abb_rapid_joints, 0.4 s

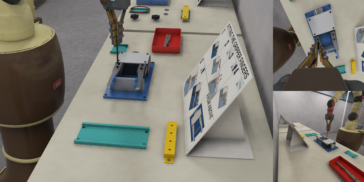R joints -8 -5 34 110 0 41 -80, 456 57 181, -1 0 -100, 100 -4 -1, 4. Torso joints 254. Base. Camera 984 -1097 691, -32 80 -50, 93 36 -1
MoveAbsJ [-7.6,-5.4,34.2,110.0,-0.2,41.3,-80.2], vmax, fine, tool0;
g_MoveTo 3.9;
Set_torso [254.1];
Set_base [0.0,0.0,0.0];

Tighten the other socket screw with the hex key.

MoveAbsJ [-7.2,-6.2,34.4,111.1,-0.7,40.4,-120.6], vmax, fine, tool0;
g_MoveTo 0.3;
Set_base [0.0,0.1,0.0];
